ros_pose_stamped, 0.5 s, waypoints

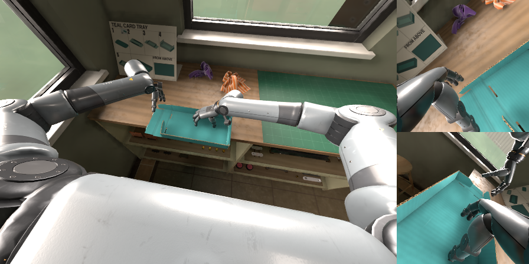R 512 45 818, 1 1 -100, 3 100 1, 82, tips 17 -3 124, 28 94 125, 6 96 124, -17 97 121. L 562 314 872, -34 0 -94, -94 0 34, 96, tips 17 13 122, 29 -106 123, 6 -107 125, -18 -107 121. Base. Head 10 60. Camera 114 11 1422, 49 9 -87, 17 -98 0
right_pose: {position: {x: 0.5120, y: 0.0446, z: 0.8178}, orientation: {x: 0.017, y: 1.000, z: 0.006, w: 0.003}}
right_gripper: {position: 0.0819}
right_thumb: {thumb_x: 0.0167, thumb_y: -0.0032, thumb_z: 0.1238}
right_index: {index_x: 0.0279, index_y: 0.0943, index_z: 0.1253}
right_middle: {middle_x: 0.0056, middle_y: 0.0961, middle_z: 0.1240}
right_ring: {ring_x: -0.0171, ring_y: 0.0967, ring_z: 0.1210}
left_pose: {position: {x: 0.5619, y: 0.3137, z: 0.8716}, orientation: {x: 0.698, y: -0.695, z: -0.121, w: 0.119}}
left_gripper: {position: 0.0960}
left_thumb: {thumb_x: 0.0168, thumb_y: 0.0131, thumb_z: 0.1218}
left_index: {index_x: 0.0291, index_y: -0.1061, index_z: 0.1234}
left_middle: {middle_x: 0.0056, middle_y: -0.1071, middle_z: 0.1247}
left_ring: {ring_x: -0.0180, ring_y: -0.1073, ring_z: 0.1212}
base: {forward: 0.0000, left: 0.0000, turn_left: 0.000}
head: {pan: 0.175, tilt: 1.048}

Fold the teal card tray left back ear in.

right_pose: {position: {x: 0.5114, y: 0.0425, z: 0.8098}, orientation: {x: 0.017, y: 1.000, z: 0.001, w: 0.000}}
right_gripper: {position: 0.0662}
right_thumb: {thumb_x: 0.0168, thumb_y: 0.0029, thumb_z: 0.1251}
right_index: {index_x: 0.0280, index_y: 0.0923, index_z: 0.1253}
right_middle: {middle_x: 0.0056, middle_y: 0.0949, middle_z: 0.1249}
right_ring: {ring_x: -0.0170, ring_y: 0.0969, ring_z: 0.1210}
left_pose: {position: {x: 0.5639, y: 0.3103, z: 0.8616}, orientation: {x: 0.696, y: -0.693, z: -0.134, w: 0.133}}
left_thumb: {thumb_x: 0.0170, thumb_y: 0.0128, thumb_z: 0.1220}
left_index: {index_x: 0.0288, index_y: -0.1056, index_z: 0.1233}
left_middle: {middle_x: 0.0056, middle_y: -0.1072, middle_z: 0.1247}
left_ring: {ring_x: -0.0176, ring_y: -0.1073, ring_z: 0.1212}
head: {pan: 0.172, tilt: 1.046}
